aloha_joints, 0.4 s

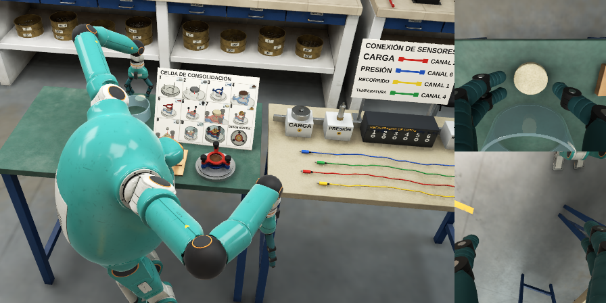R joints 65 110 -54 130 107 -81 -52, 297 -383 162, 0 0 -100, 0 100 0, 126, tips 0 -75 146, 12 74 147, -12 74 147. L joints 67 115 -100 87 -63 56 -56, 234 679 38, -1 1 -100, 85 -53 -2, 57, tips 0 37 145, 12 -38 147, -12 -37 146. Torso joints 486. Base. Camera -185 -1083 1260, 34 67 -66, 91 -42 4
[1.167, 2.013, -1.754, 1.518, -1.098, 0.981, -0.981, 0.45, 0.000, 0.037, 0.145, 0.012, -0.038, 0.147, -0.012, -0.037, 0.146, 1.126, 1.925, -0.947, 2.264, 1.868, -1.414, -0.902, 1.00, 0.000, -0.075, 0.146, 0.012, 0.074, 0.147, -0.012, 0.074, 0.147, 0.486, 0.000, 0.000, 0.000]

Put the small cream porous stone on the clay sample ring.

[1.146, 1.989, -1.772, 1.514, -1.088, 0.938, -0.983, 0.48, 0.000, 0.040, 0.145, 0.012, -0.039, 0.147, -0.012, -0.038, 0.146, 1.126, 1.925, -0.946, 2.264, 1.868, -1.414, -0.902, 1.00, 0.000, -0.075, 0.146, 0.012, 0.074, 0.147, -0.012, 0.074, 0.147, 0.486, 0.000, 0.000, 0.000]
